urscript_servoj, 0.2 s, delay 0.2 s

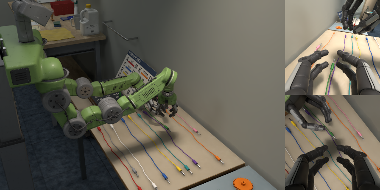R joints 4 21 67 31 68 -138 90, 643 -171 164, 18 25 -95, 81 -58 0, 21, tips 18 -18 147, 18 19 147, -18 18 147, -18 -18 147. L joints -5 20 44 31 88 -86 40, 682 -66 109, 27 -87 -40, -95 -30 0, 21, tips 18 18 147, 18 -18 147, -18 -18 147, -18 18 146. Torso joints 633. Base. Camera -111 -1356 1051, 40 78 -49, 89 -45 1
servoj([0.0693, 0.3676, 1.1636, 0.5363, 1.1926, -2.4056, 1.5784]) # right
rq_move(213) # right
set_thumb([0.018, -0.018, 0.147]) # right
set_index([0.018, 0.019, 0.147]) # right
set_middle([-0.018, 0.018, 0.147]) # right
set_ring([-0.018, -0.018, 0.147]) # right
servoj([-0.0840, 0.3521, 0.7651, 0.5491, 1.5301, -1.4949, 0.6904]) # left
rq_move(213) # left
set_thumb([0.018, 0.018, 0.147]) # left
set_index([0.018, -0.018, 0.147]) # left
set_middle([-0.018, -0.018, 0.147]) # left
set_ring([-0.018, 0.018, 0.146]) # left
set_torso([0.633])
set_base([0.000, 0.000, 0.0000])

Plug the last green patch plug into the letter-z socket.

servoj([0.0677, 0.3724, 1.1639, 0.5293, 1.1917, -2.4070, 1.5863]) # right
set_thumb([0.018, -0.019, 0.147]) # right
set_middle([-0.018, 0.019, 0.147]) # right
servoj([-0.1095, 0.2729, 0.7274, 0.5976, 1.4967, -1.3223, 0.5980]) # left
set_thumb([0.018, 0.018, 0.146]) # left
set_ring([-0.018, 0.018, 0.147]) # left
